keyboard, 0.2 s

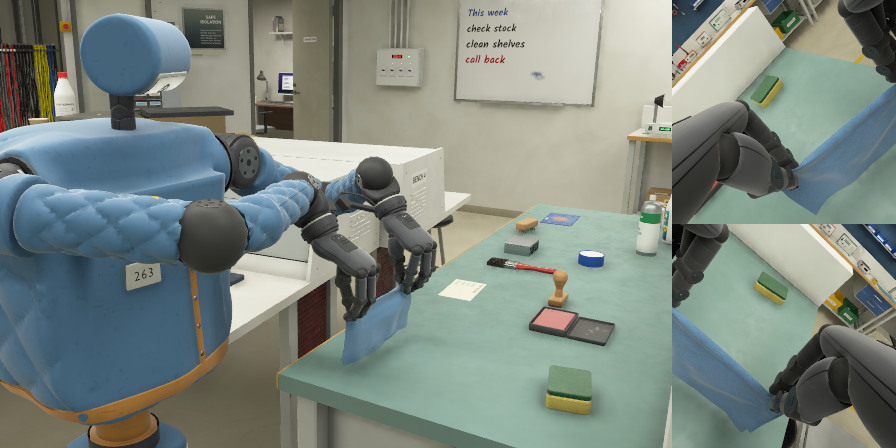R 36 414 1046, 1 100 0, 84 -1 -54, 0, tips 16 38 124, 24 50 125, 6 48 125, -13 47 121. L 136 415 1172, 0 100 0, -70 0 71, 0, tips 16 -37 125, 24 -50 125, 6 -48 125, -13 -47 121. Camera 1388, 0 25 97, 100 0 0

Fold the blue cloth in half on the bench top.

R> a1 r7 w1 L> r7
